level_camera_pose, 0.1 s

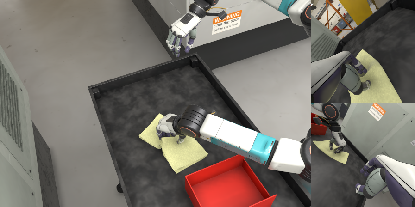R 43 682 862, -14 98 -11, -79 -18 -58, 34, tips 15 23 122, 21 72 123, 4 72 123, -13 73 120, -28 74 108. L -1 840 597, 0 100 -1, 64 0 -77, 25, tips 15 -23 122, 21 -60 122, 4 -67 123, -13 -60 120, -28 -66 108. Camera 1698, -6 74 67, 100 8 0
R511670466486598489421482442034t500500500i500500500m500500500r500500500l500500500 L500710399500600499564500423025t500500500i500500500m500500500r500500500l500500500

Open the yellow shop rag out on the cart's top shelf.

R511671466486598489420482442035t500499500 L500711399500600499564500423017t500494500m500504500r500505500l500505500
